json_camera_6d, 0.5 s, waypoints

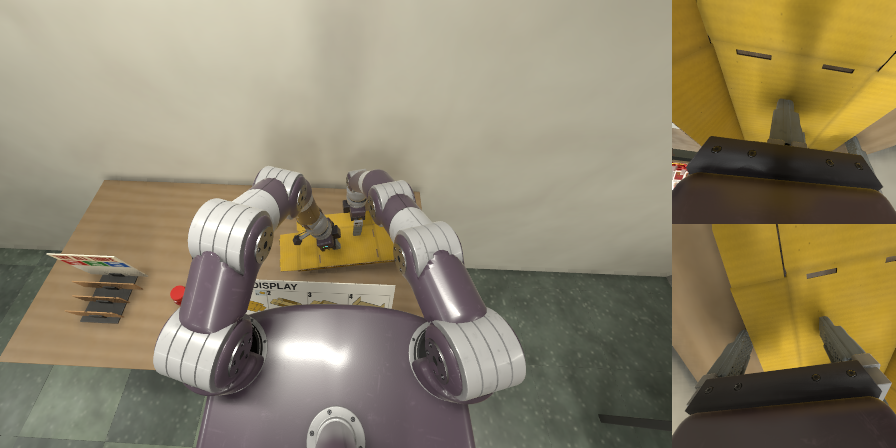R 70 -11 1050, 0 54 84, 12 83 -54, 94. L 0 77 994, 34 45 83, -8 -86 50, 0. Base. Camera 915, 0 -51 -86
{"right": {"position": [0.070, -0.011, 1.050], "rotation": [0.993, -0.099, 0.060, 0.116, 0.833, -0.541], "gripper": 0.094}, "left": {"position": [0.000, 0.077, 0.994], "rotation": [-0.936, 0.236, 0.260, -0.079, -0.864, 0.498], "gripper": 0.000}, "base": [0.000, 0.000, 0.000]}

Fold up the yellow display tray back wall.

{"right": {"position": [0.070, -0.006, 1.046], "rotation": [0.993, -0.099, 0.060, 0.116, 0.823, -0.556], "gripper": 0.094}, "left": {"position": [0.000, 0.085, 1.002], "rotation": [-0.937, 0.237, 0.258, -0.080, -0.861, 0.502], "gripper": 0.000}, "base": [0.000, 0.000, 0.000]}
